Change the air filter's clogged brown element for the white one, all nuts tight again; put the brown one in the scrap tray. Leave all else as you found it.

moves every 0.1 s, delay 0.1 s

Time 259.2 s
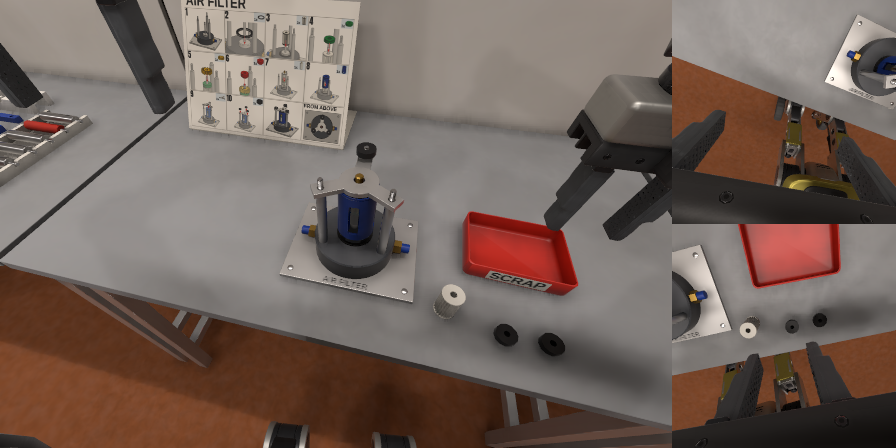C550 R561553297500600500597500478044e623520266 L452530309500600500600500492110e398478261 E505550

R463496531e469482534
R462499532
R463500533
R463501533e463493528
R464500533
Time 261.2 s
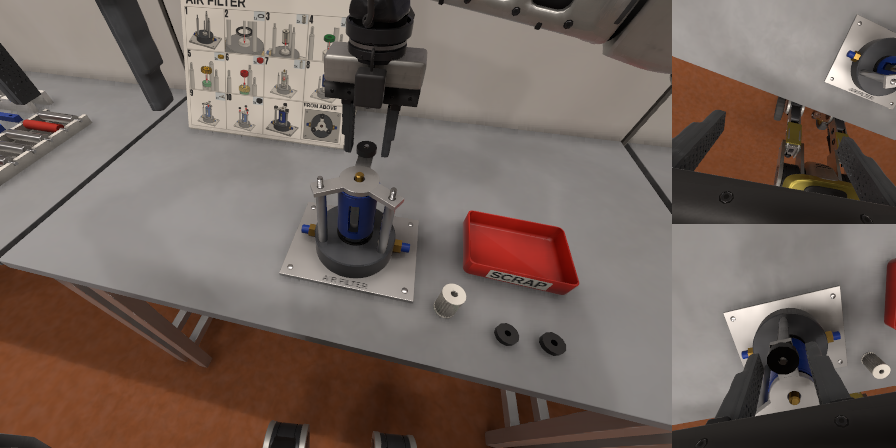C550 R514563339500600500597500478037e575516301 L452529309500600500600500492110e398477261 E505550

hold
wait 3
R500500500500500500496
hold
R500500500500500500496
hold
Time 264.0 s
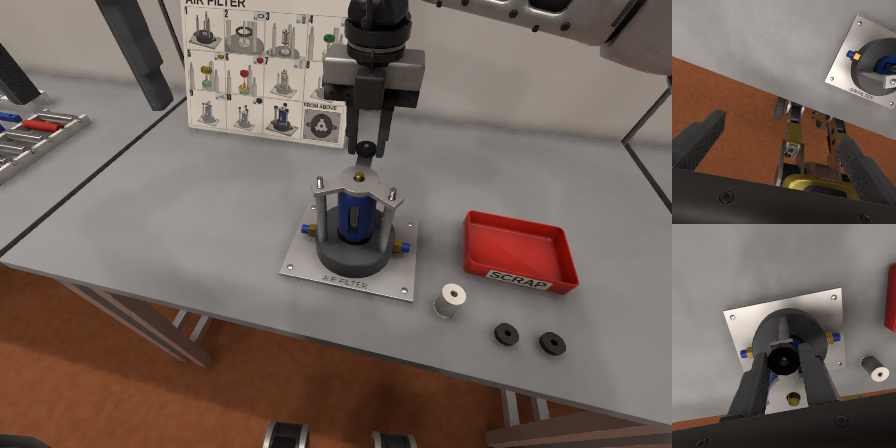C550 R514563339500600500598500481029e575516301 L452529309500600500600500492110e398477261 E505550

R500500500500484500500
R499500500500484500500
R499500500500484500500
R499500500500484500500
R500500500500485500500
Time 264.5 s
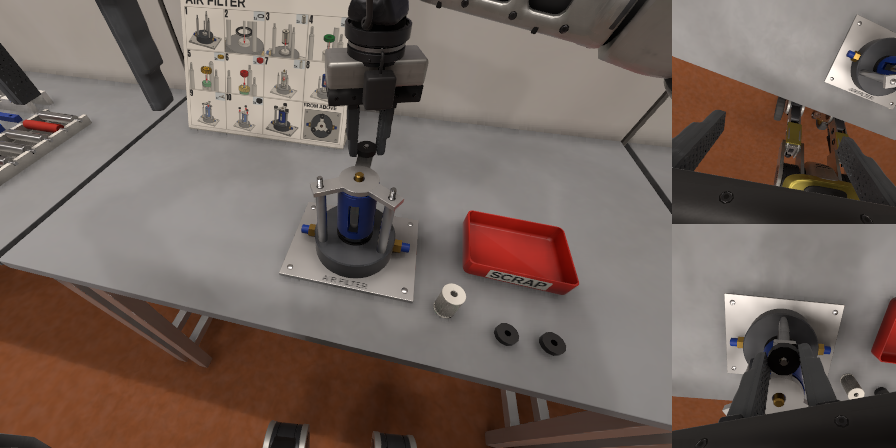C550 R514563339500600500600500510029e575517301 L452529309500600500600500492110e398477261 E505550

R500500500500485500500
R500500500500484500500
R500500500500484500500
R500500500500488500500
hold
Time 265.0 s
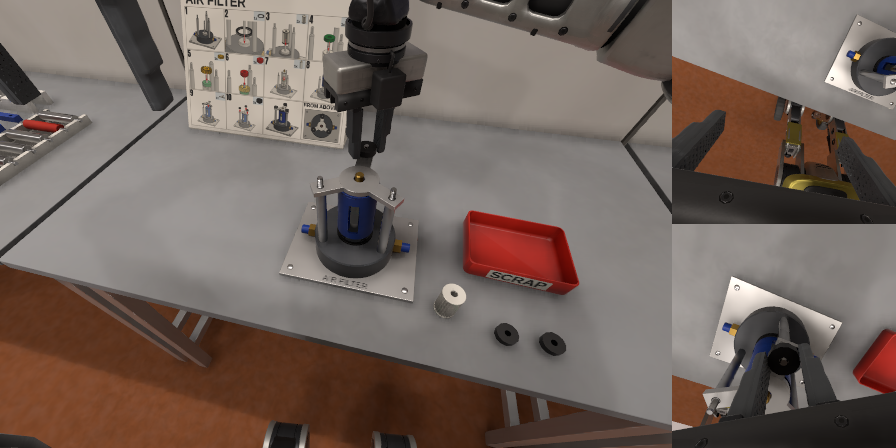C550 R514563339500600500591500541029e575517301 L452529309500600500600500492110e398477261 E505550

hold
hold
R500500500500500500516
hold
hold
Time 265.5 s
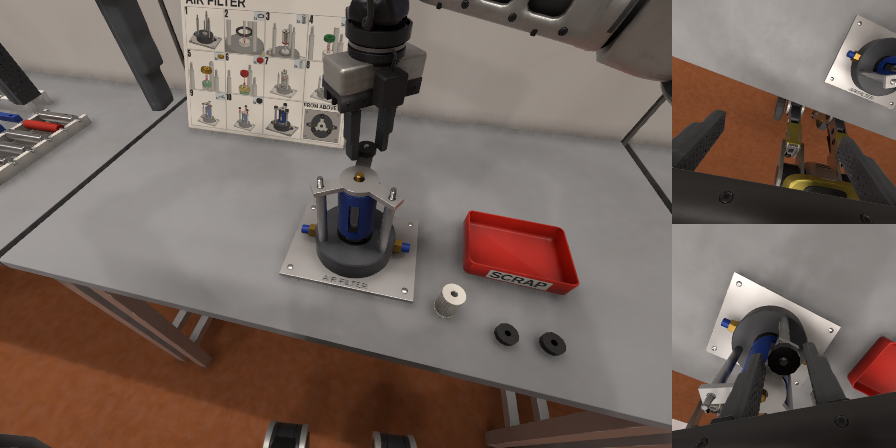C550 R514563339500600500589500545045e575517301 L452529309500600500600500492110e398477261 E505550

hold
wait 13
R500500500500507500500
R500500500500519500500
R500500500500528500500
R500500500500531500500
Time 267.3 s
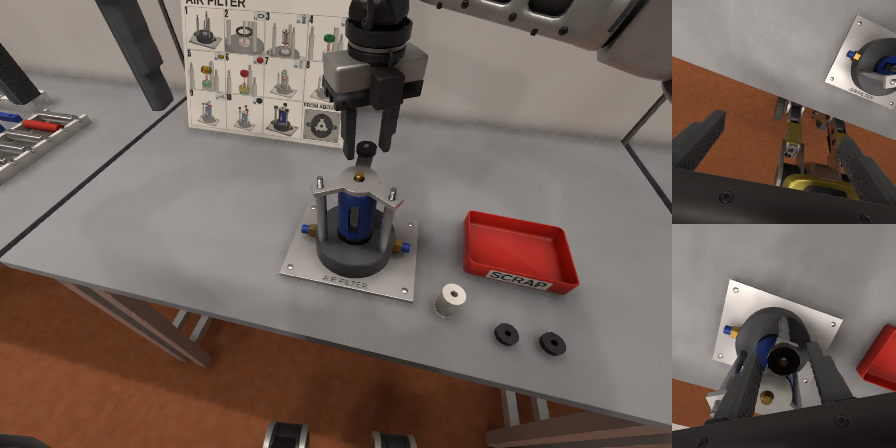C550 R514563339500600500596500528045e575517301 L452529309500600500600500492110e398477261 E505550

R500500500500531500500
R500500501500531500500
R500500501500531500500
R500500500500531500500
R500500499500531500500
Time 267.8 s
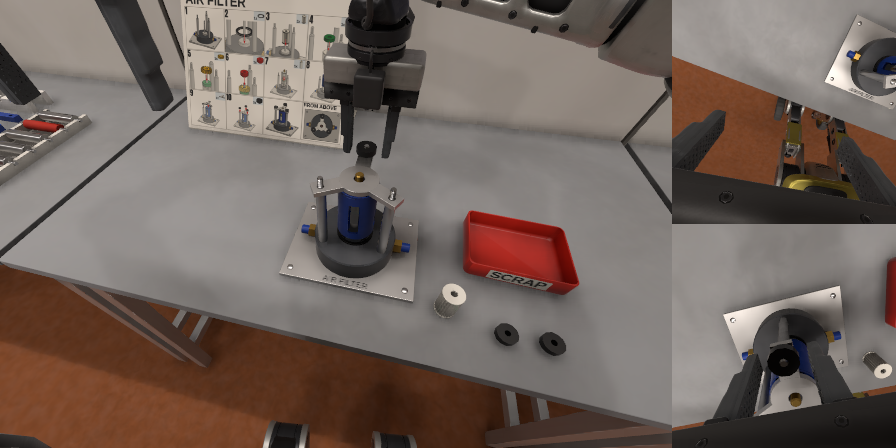C550 R514563339500600500596500471045e575516301 L452529309500600500600500492110e398477261 E505550

R500500500501531500500
R500500500501531500500
R500500500500531500500
R500500500500531500500
R499500500500531500500
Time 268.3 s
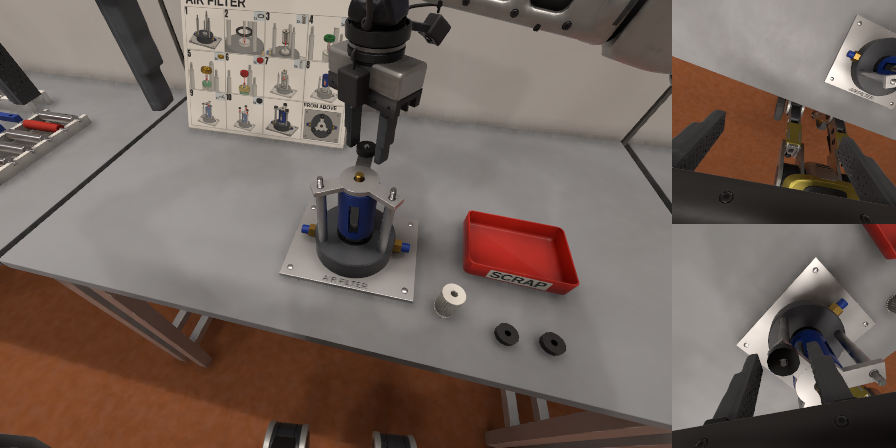C550 R514563339501600500564500423045e575515301 L452529309500600500600500492110e398477261 E505550

R499500500500531500500
R500500500500531500500
R501500500500531500500
R501500500500531500500
R500500500500531500500
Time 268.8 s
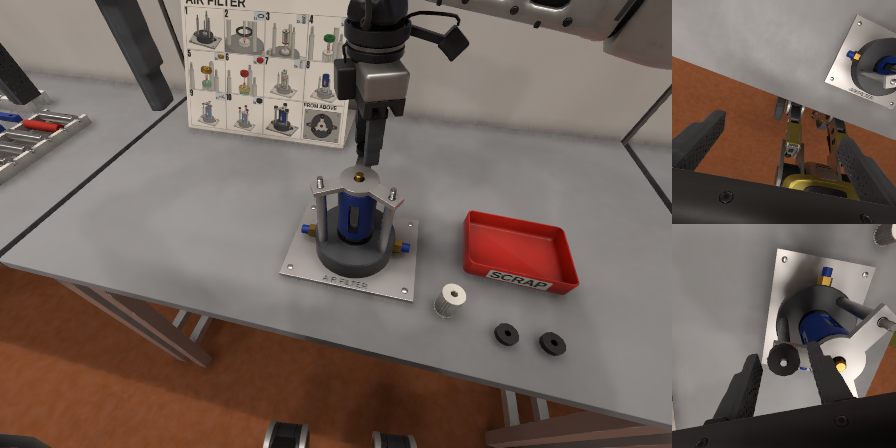C550 R514563339501600500511500401045e575515301 L452529309500600500600500492110e398477261 E505550

R500500500500531500500
R500500500500531500500
R500500500500531500500
R500500500500531500500
R500500500501531500500
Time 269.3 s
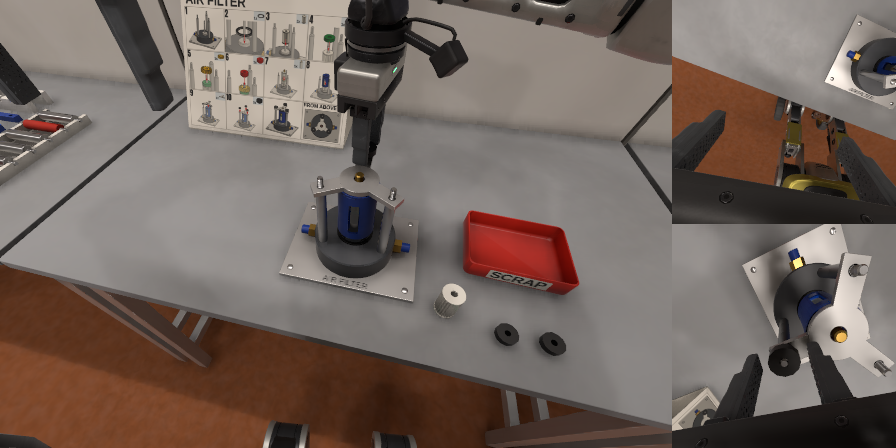C550 R514563339501600499455500411045e574514301 L452529309500600500600500492110e398477261 E505550

R500500500501531500500
R500500500500531500500
R500500500500531500500
R499500500500525500500
R500500500500512500500
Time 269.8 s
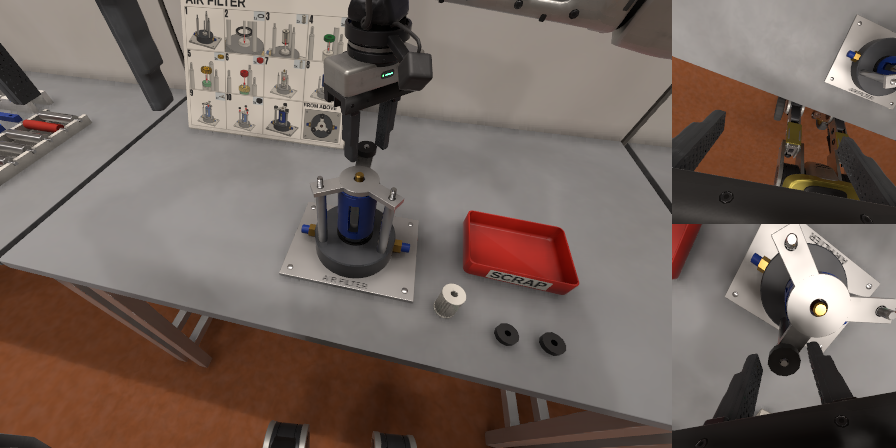C550 R514563339501600500414500450045e575512301 L452529309500600500600500492110e398477261 E505550

hold
hold
hold
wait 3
R499500500500500500496
hold
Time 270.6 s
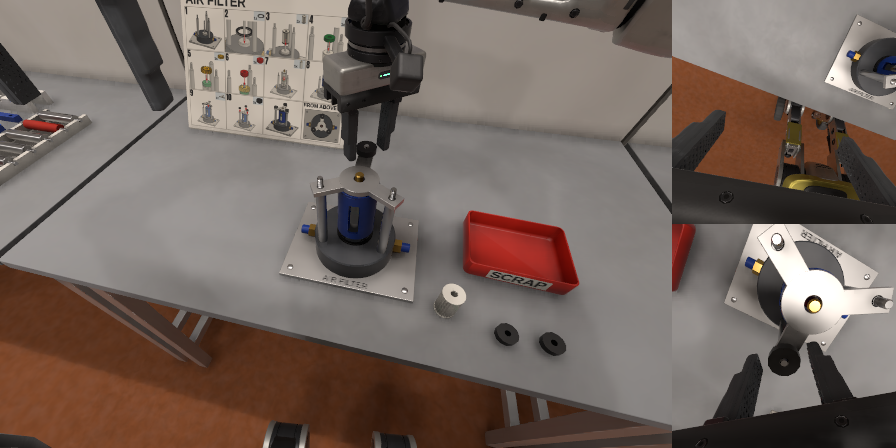C550 R514563339500600500411500455044e575512301 L452529309500600500600500492110e398477261 E505550

R500500500500500500496
hold
R500500500500500500496
hold
R500500500500500500496
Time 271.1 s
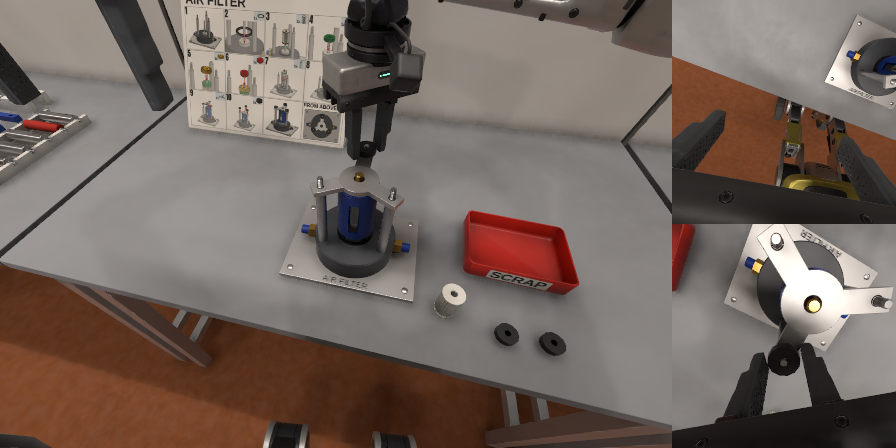C550 R514563339500600500411500455033e574512301 L452529309500600500600500492110e398477261 E505550

hold
R500500500500500500496
hold
R500500500500500500496
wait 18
R500500500500491500500
R500500500500475500500
R500500500500464500500
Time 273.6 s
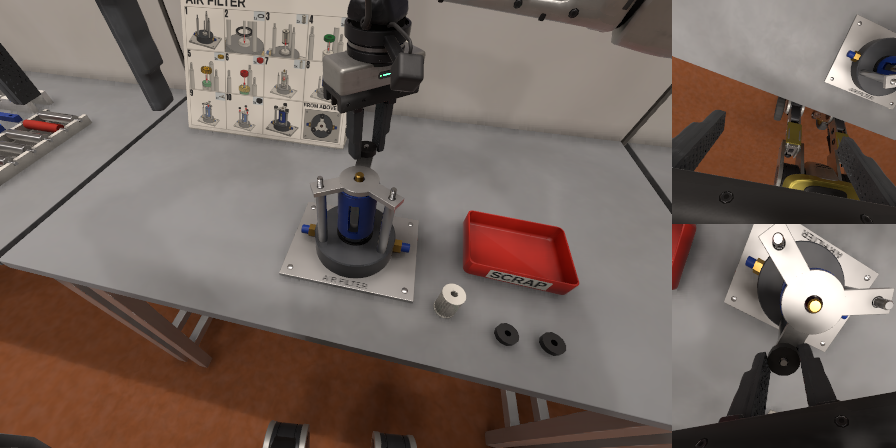C550 R514563339501600500413500450029e574512301 L452529309500600500600500492110e398477261 E505550

R500500500500461500500
R500500499500460500500
R500500499499460500500
R500500499499460500500
R500500500500460500500
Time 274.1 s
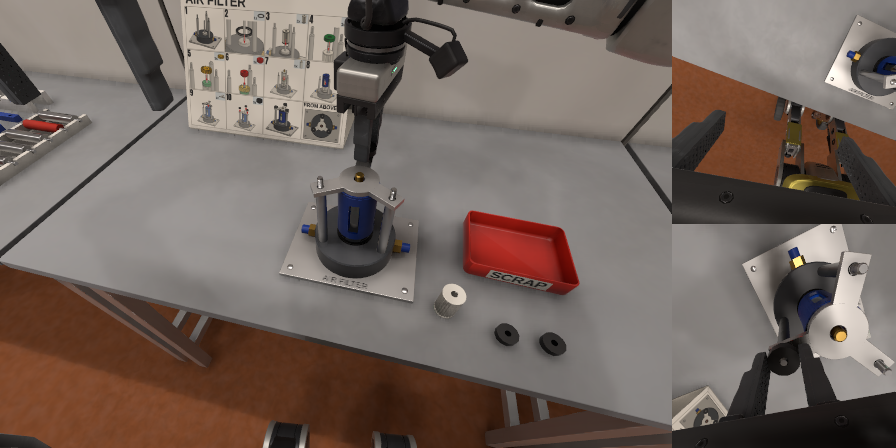C550 R514563339500600500460500409029e575514301 L452529309500600500600500492110e398477261 E505550

R500500500500459500500
R500500500500459500500
R500500500500460500500
R500500500500460500500
R500500500500460500500
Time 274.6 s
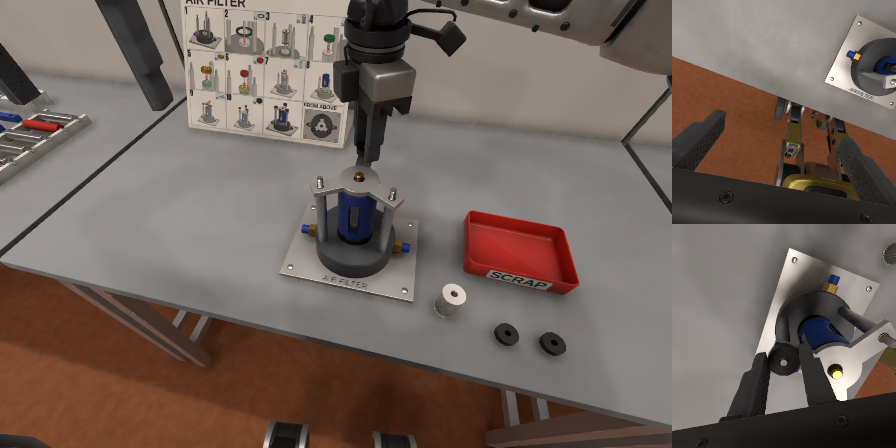C550 R514563339500600500540500408029e575516301 L452529309500600500600500492110e398477261 E505550

R500500500499460500500
R500500500499460500500
R500500500500460500500
R500500500500460500500
R500500500500460500500
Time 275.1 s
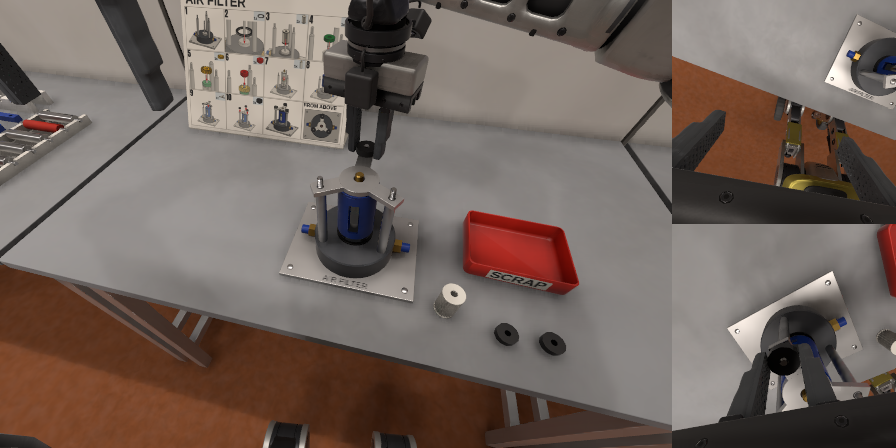C550 R514563339500600500591500460029e575517302 L452529309500600500600500492110e398477261 E505550

R500500500500460500500
R500500500500459500500
R500500500500459500500
R500500500500469500500
R500500500500485500500
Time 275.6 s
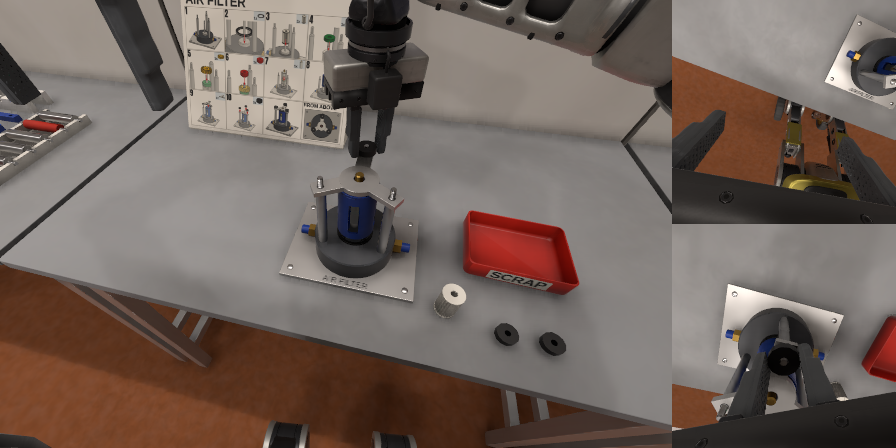C550 R514563339500600500594500533029e575519302 L452529309500600500600500492110e398477261 E505550

hold
hold
hold
hold
R500499500
hold
R501498500
R501497500
R500500500
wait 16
R500500500500500500516
hold
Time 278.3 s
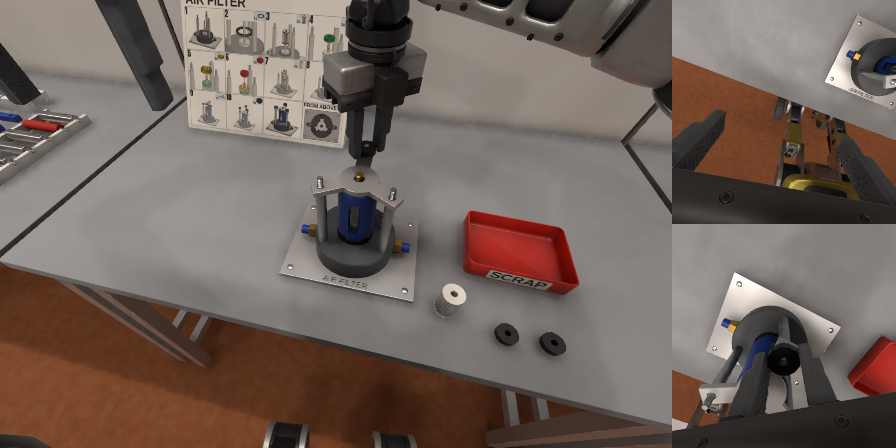C550 R514563339500600500589500545029e575519302 L452529309500600500600500492110e398477261 E505550

hold
hold
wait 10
R500500500500504500500
R500500500500515500500
R500500500500526500500
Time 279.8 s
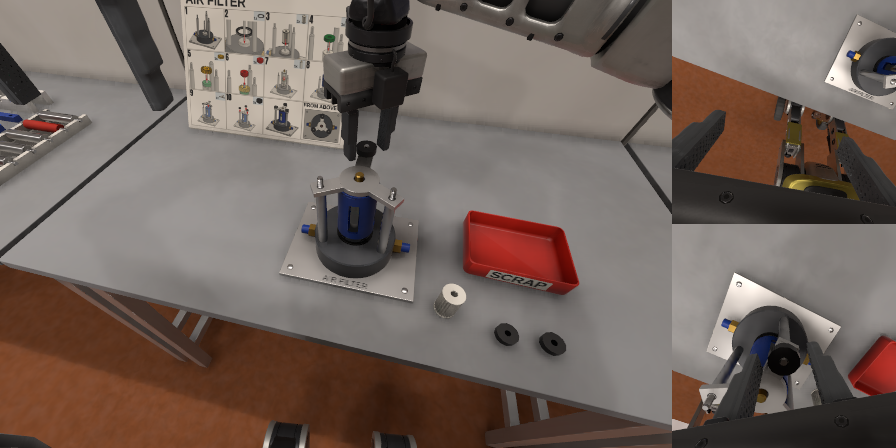C550 R514563339500600500590500543045e575519302 L452529309500600500600500492110e398477261 E505550

R500500500500531500500
R500500500500531500500
R500500501500531500500
R500500501500531500500
R500500500500531500500
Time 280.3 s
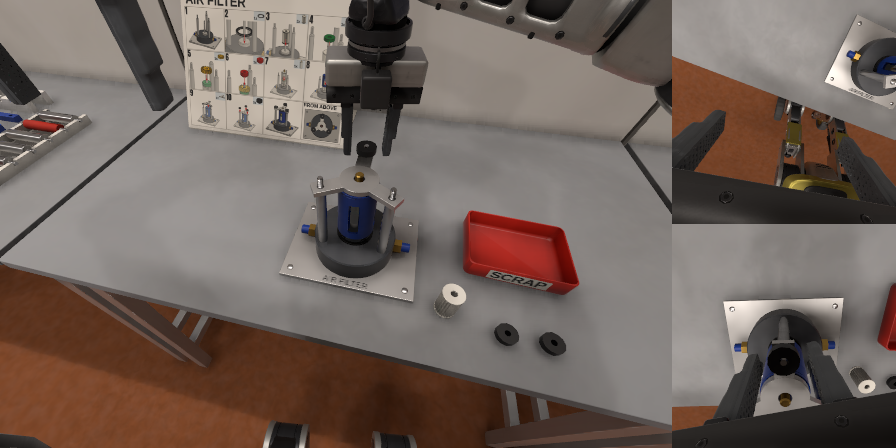C550 R514563339500600500600500491045e575518302 L452529309500600500600500492110e398477261 E505550

R500500499500531500500
R500500500501531500500
R500500500501531500500
R500500500500531500500
R500500500500531500500
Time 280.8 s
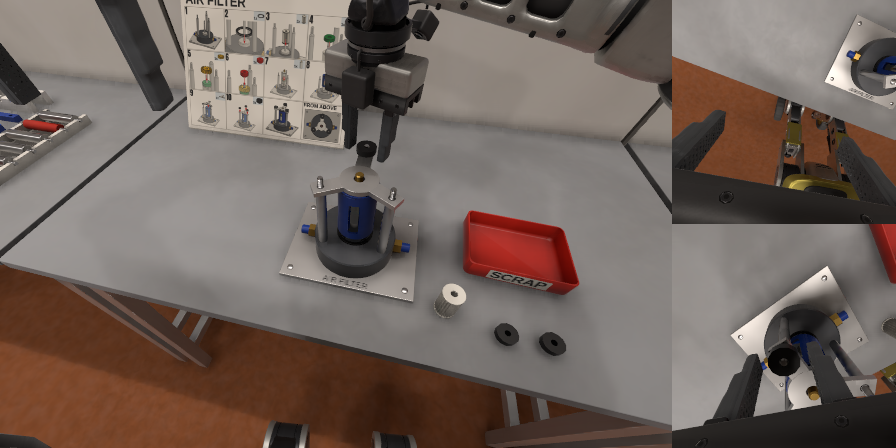C550 R514563339500600501578500438045e575518302 L452529309500600500600500492110e398477261 E505550

R500500500500531500500
R500500500500531500500
R500500500500531500500
R500500500500531500500
R500500500500531500500
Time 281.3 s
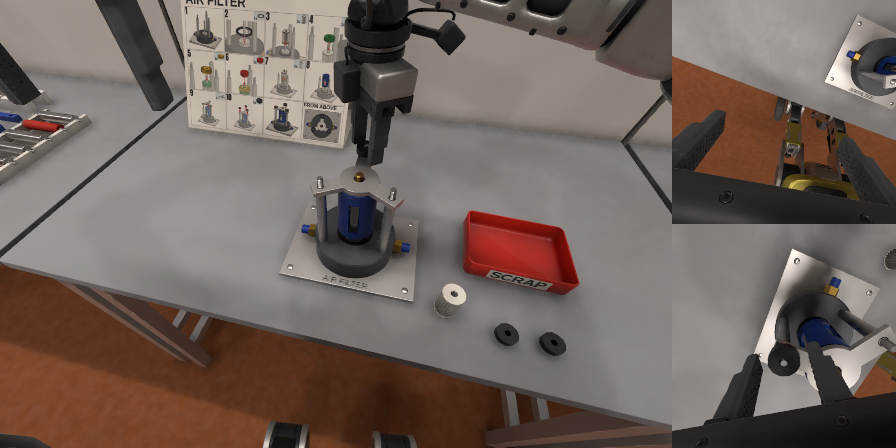C550 R514563339501600500537500407045e575517301 L452529309500600500600500492110e398477261 E505550

R500500500500531500500
R500500500500531500500
R500500500500531500500
R500500500500531500500
R500500500500531500500
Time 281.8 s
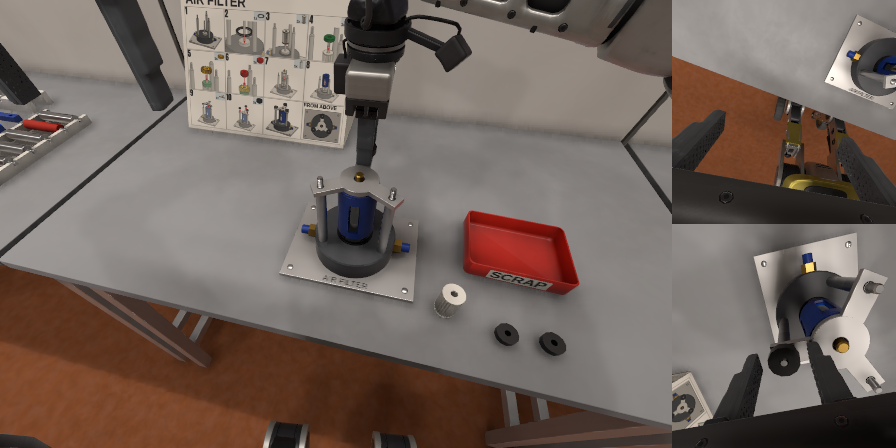C550 R514563339501600500474500403045e574516301 L452529309500600500600500492110e398477261 E505550

R500500500500531500500
R500500500500531500500
R500500500501531500500
R500500500501531500500
R500500500500528500500
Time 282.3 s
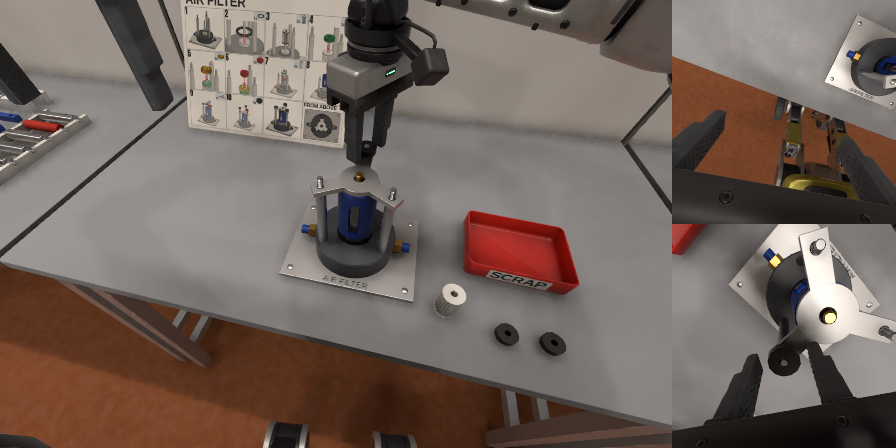C550 R514563339501600500425500434045e575515301 L452529309500600500600500492110e398477261 E505550

R500500500499516500500
hold
hold
hold
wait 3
R500500500500500500496
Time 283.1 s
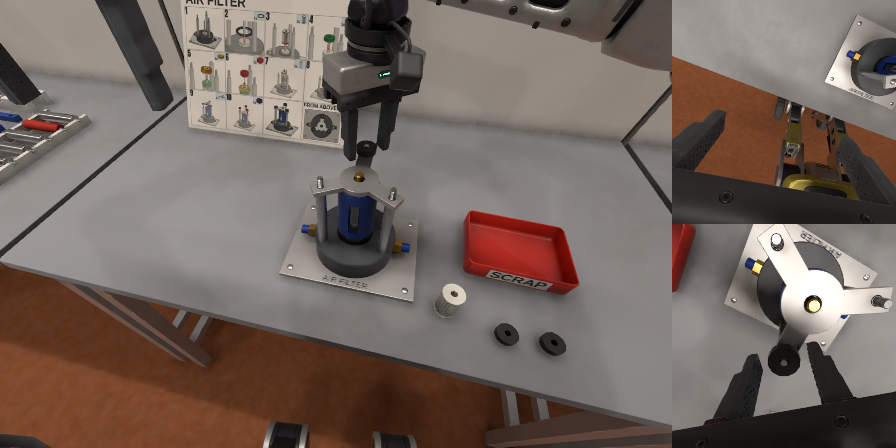C550 R514563339501600499411500455045e574515301 L452529309500600500600500492110e398477261 E505550

hold
R500500500500500500496
hold
R500500500501500500496
hold
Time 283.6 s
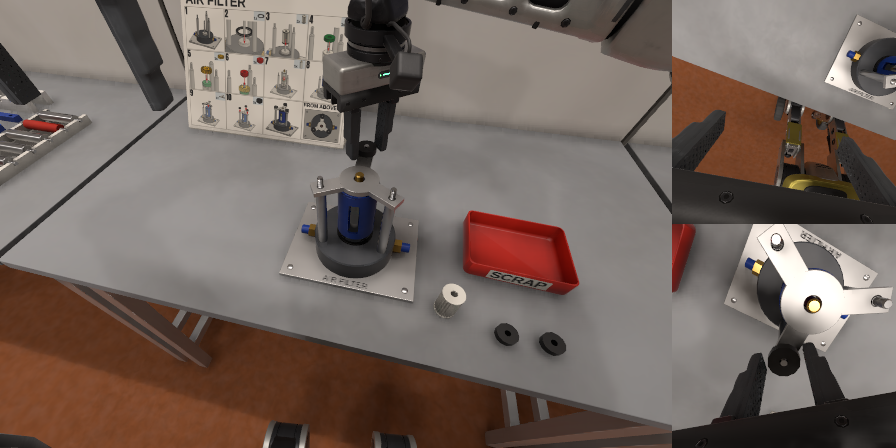C550 R514563339501600499411500455037e574515301 L452529309500600500600500492110e398477261 E505550

R500499500500500500496
hold
R500499500500500500496
hold
R500499500500500500496
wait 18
R500499500500495500500
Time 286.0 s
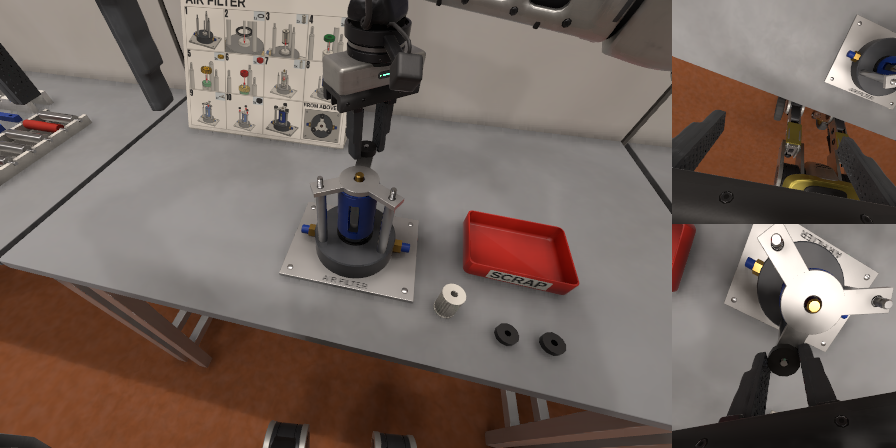C550 R514563339501600500411500455029e574515301 L452529309500600500600500492110e398477261 E505550

R500499500500480500500
R500499500500467500500
R500499500500461500500
R500499500500460500500
R500499500500460500500
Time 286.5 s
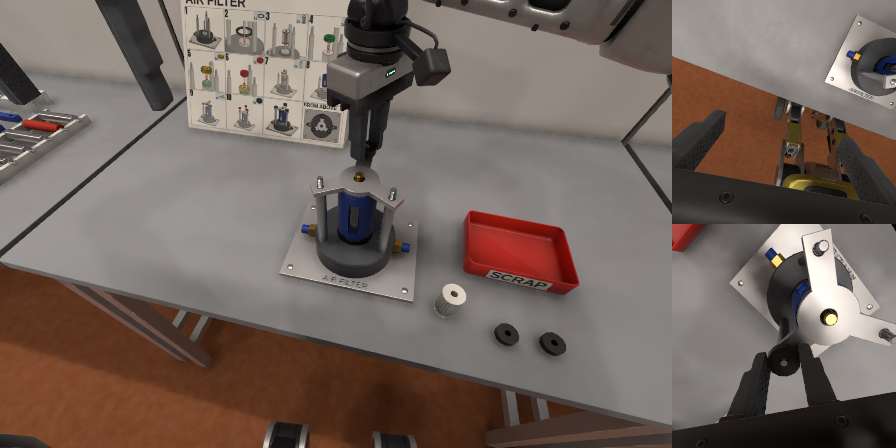C550 R514563339501600500431500428029e575516301 L452529309500600500600500492110e398477261 E505550

R500499500500460500500
R500499500500460500500
R500499500500460500500
R500499500500460500500
R500499500500459500500
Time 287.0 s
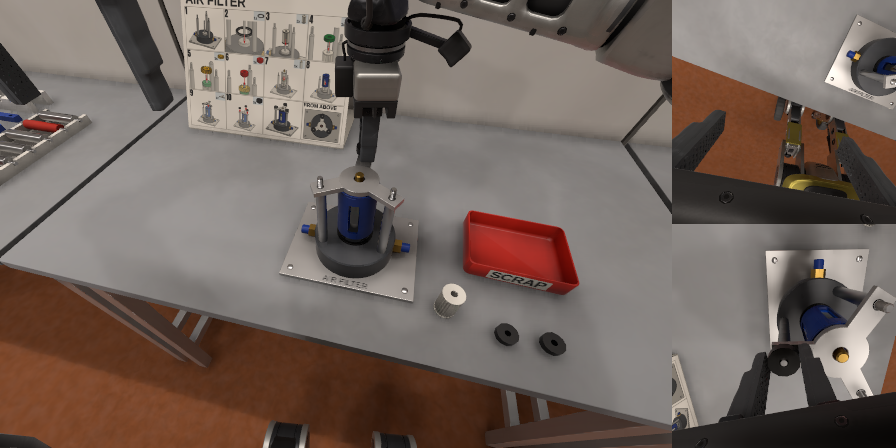C550 R514563339501600500498500400029e575517301 L452529309500600500600500492110e398477261 E505550

R500499500500459500500
R500499500499460500500
R500499500499460500500
R500499500500460500500
R500499500500460500500
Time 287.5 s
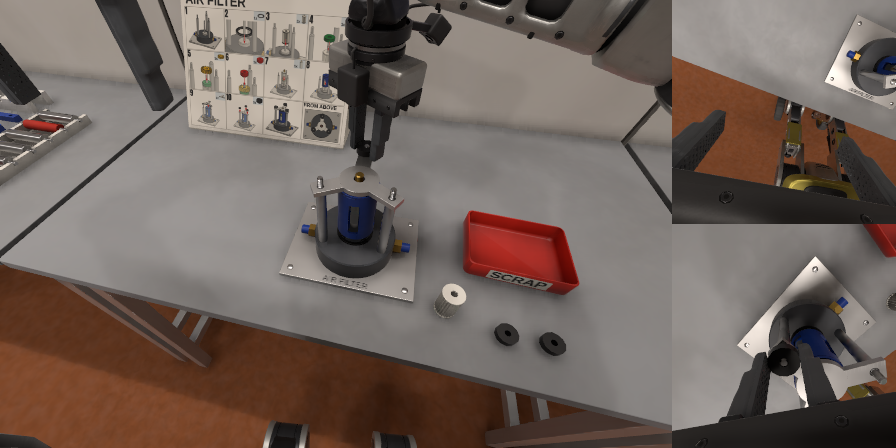C550 R514563339500600500573500431029e575518302 L452529309500600500600500492110e398477261 E505550

R500499500500460500500
R500499500500460500500
R500499500500460500500
R500499500500460500500
R500499500500460500500
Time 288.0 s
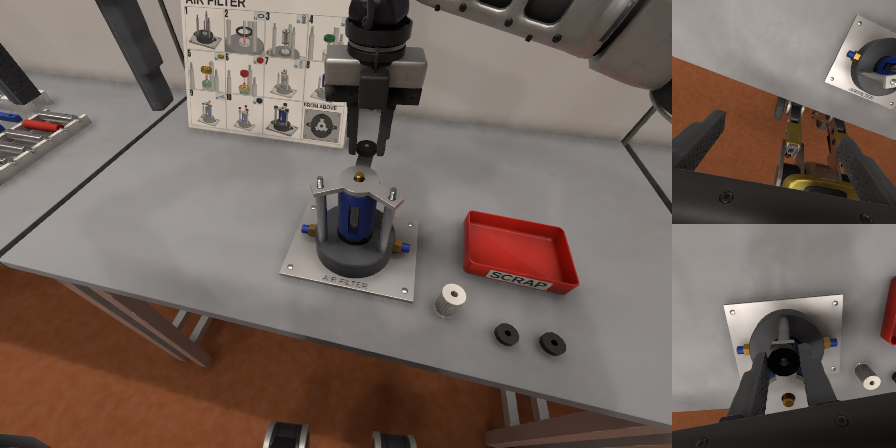C550 R514563339500600500600500491029e575519302 L452529309500600500600500492110e398477261 E505550

R500499500500464500500
R500499500500479500500
hold
hold
R500500500
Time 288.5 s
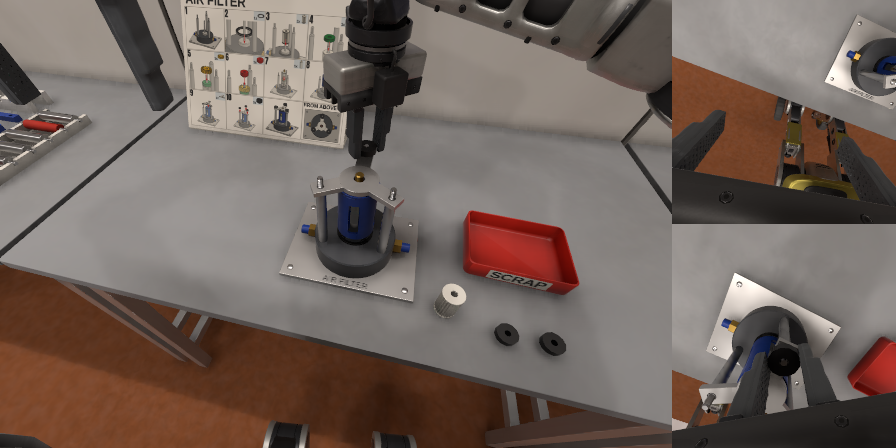C550 R514563339500600500589500545029e575520302 L452529309500600500600500492110e398477261 E505550

hold
R500499500
hold
R500498500
hold
R500500500
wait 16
R500500500500500500516
hold
hold
hold
hold
hold
hold
hold
hold
hold
hold
hold
hold
hold
hold
hold
R500500499
hold
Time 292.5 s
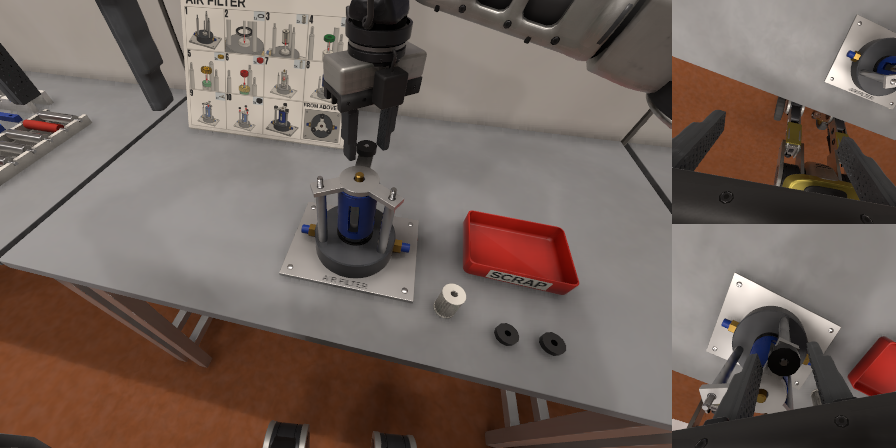C550 R514563339500600500589500545045e575520302 L452529309500600500600500492110e398477261 E505550

R501499500
hold
hold
hold
R500500501500507500500
